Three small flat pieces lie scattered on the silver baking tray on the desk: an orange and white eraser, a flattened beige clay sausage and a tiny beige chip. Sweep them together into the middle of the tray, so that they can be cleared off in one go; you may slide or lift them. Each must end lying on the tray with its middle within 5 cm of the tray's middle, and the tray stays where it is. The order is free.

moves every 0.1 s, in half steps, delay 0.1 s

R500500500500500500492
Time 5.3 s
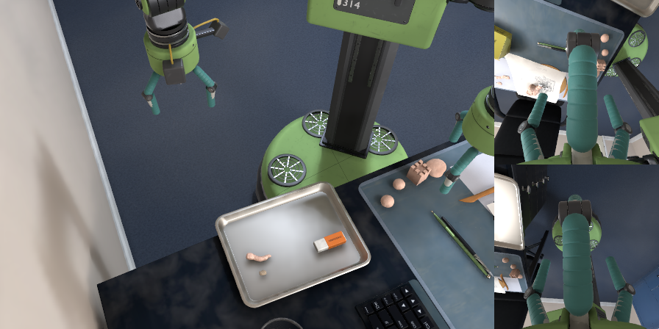C556 R465655392500600500407500536102e443625453 L580647344500600500407500536102e640614370

R509502490
R520504473498502501485e509486479
R535508452e516476464
R545512438498502501493e524468452
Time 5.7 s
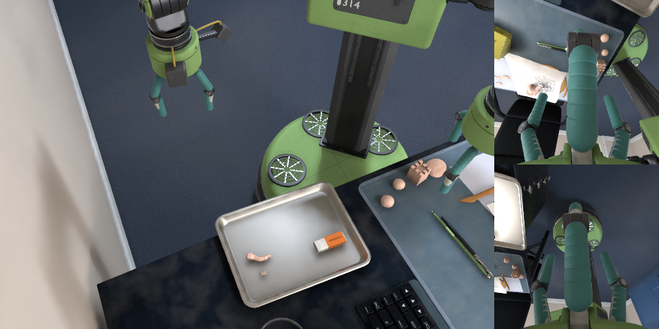C556 R467656390500600500407500537086e443625451 L580647344500600500407500536102e640614370

R554518428497502499500
R556524423496504500493
R558530417
R560536417496504500494
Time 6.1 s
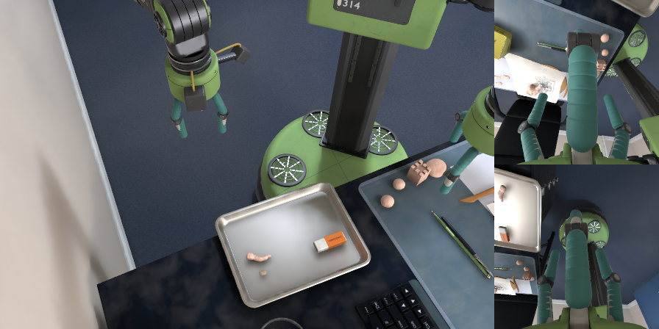C556 R477659376500600498408501539068e450621439 L580647344500600500407500536102e640614370

R561540414496504500500
R559542413494504500494
R557546414
R555550414496502501495e560512434
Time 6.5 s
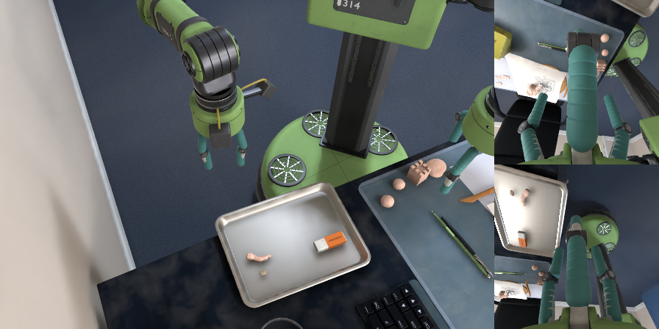C556 R487666362500600496409502541053e458624427 L580647344500600500407500536102e640614370

R552554418496502501500 Le500498500
R547556422496502501497e564516443
R541560428496502500500 Le498508501
R535558435496502500497e559522458
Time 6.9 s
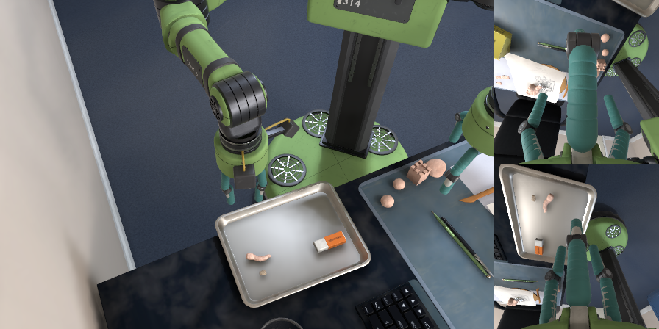C556 R494674350499600495409501542043e467626419 L580647344500600500407500536102e640613370

R528560444
R525552449496502501500
R518540463
hold
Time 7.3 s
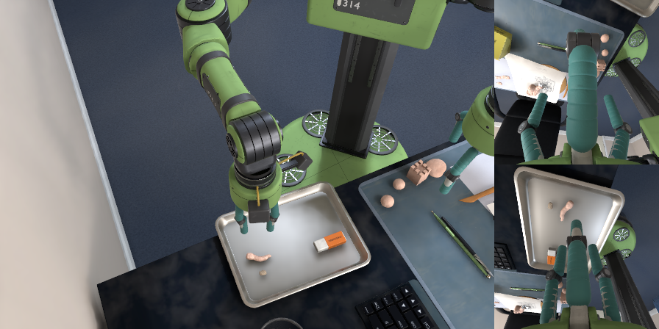C556 R499684340499600494410502543040e479631411 L580647344500600500407500536102e640614370

hold
hold
hold
R500500500
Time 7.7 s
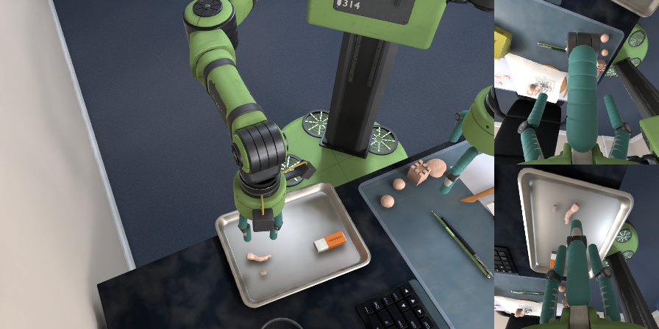C556 R500685339499600493410502543040e480631410 L580647344500600500407500536102e640614370

R499504498500500500503
R498512494500500500503
R496524491500500500495
R496536484
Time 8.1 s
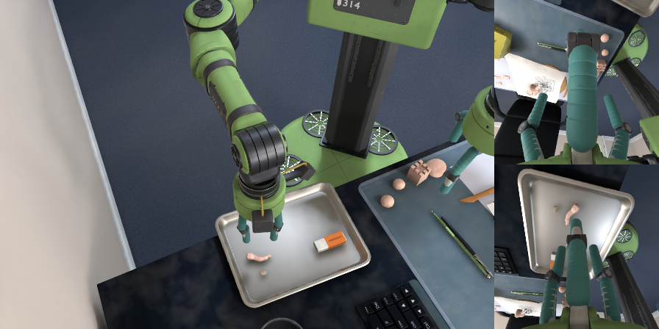C556 R500686339499600493410502543039e480631410 L580647344500600500407500536102e640614370

R495544482
R497548480
R497548480500500500497
R495544481
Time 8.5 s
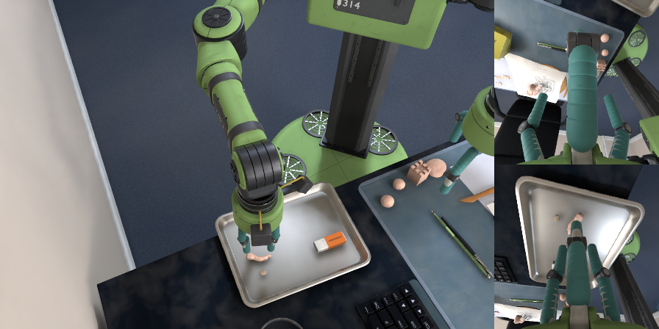C556 R499693336499600493410502543034e484635408 L580647344500600500407500536102e640614370

R495538482
R496524489
hold
R499504498
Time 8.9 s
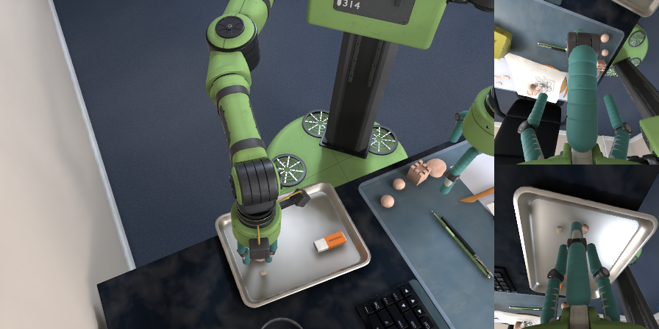C556 R498699333499600494410502543035e489638406 L580647344500600500407500536102e640614370

hold
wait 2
R500506500500502500500
R500512500502504499503
R499520498504508499503
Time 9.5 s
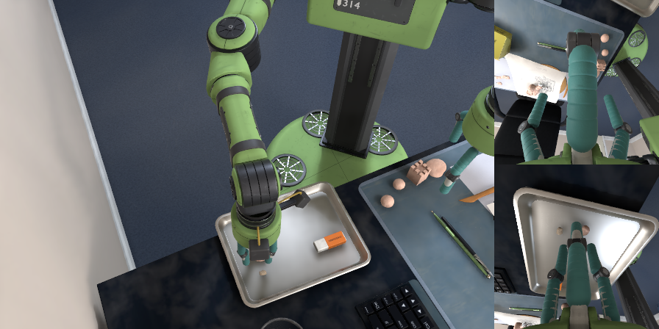C556 R498700333499600493410502543035e490638406 L580647344500600500407500536102e640614370

R501522497504510499494
R500522496504508499500
R501520497504508499500
R499514498
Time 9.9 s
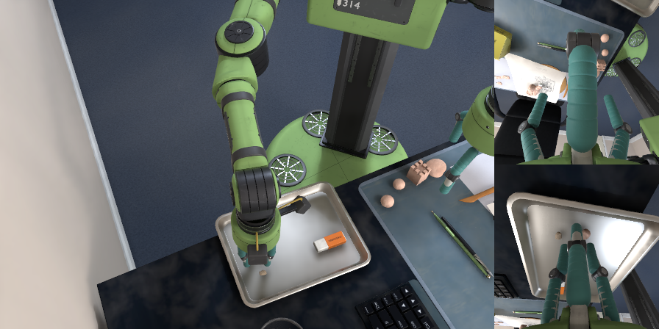C556 R498703333500600496412502547031e496640405 L580647344500600500407500536102e640614370

hold
hold
hold
hold
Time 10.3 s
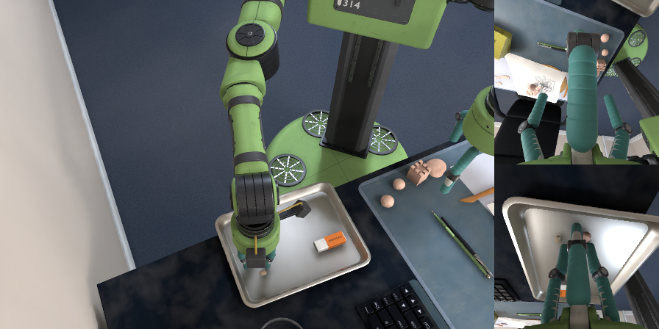C556 R498704333500600497413502549031e498640404 L580647344500600500407500536102e640614370

R500504500500500500493
R500506500500500500485
hold
hold
hold
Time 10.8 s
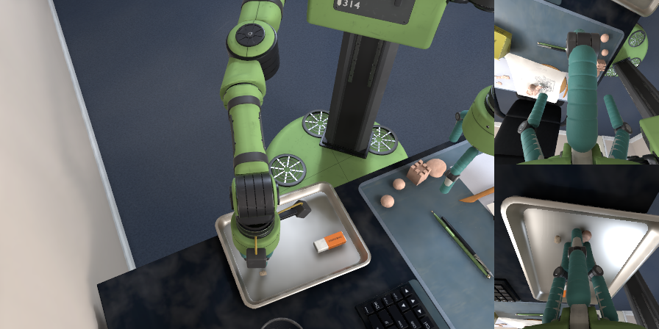C556 R498705333500600497413502549016e498640404 L580647344500600500407500536102e640614370

R499504498500500500495
hold
R499504498
hold
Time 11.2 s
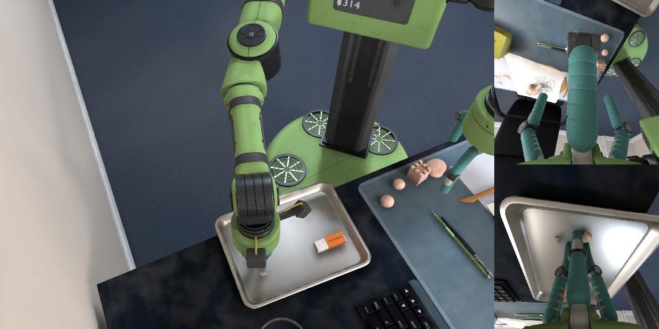C556 R498705333500600497413502549012e499640404 L580647344500600500407500536102e640614370

hold
R499504498498500501497
hold
hold
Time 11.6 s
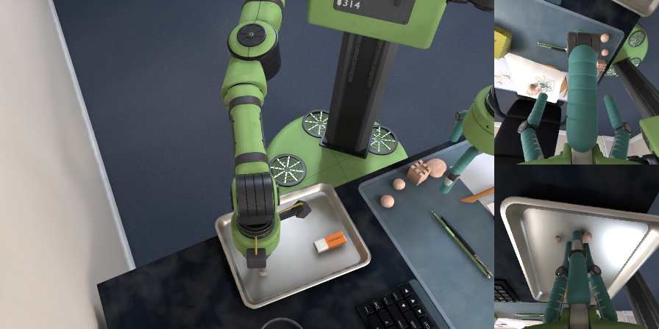C556 R498705333500600496413502549009e498641404 L580647344500600500407500536102e640614370

R500504500500500500500
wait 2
R505502502500498500500
R512502508500496500500
R517502515500494500500
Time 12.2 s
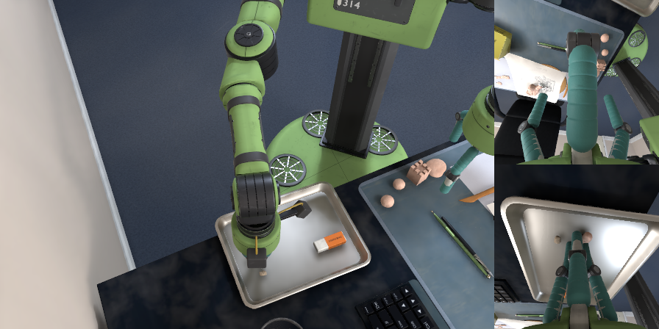C556 R498705333500600496413502549009e497641405 L580647344500600500407500536102e640614370

R521502522500492500500
R523500527502490499500
R526500529502490499500e458498514
R529502530502490499500
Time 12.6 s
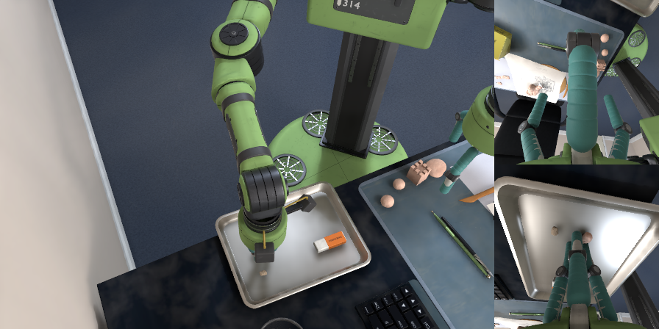C556 R501705336499600496411501545009e490641407 L580647344500600500407500536102e640614370

R529502530500490500500
R529502530500490500500
R528502528500490500500
R527502526502490499500
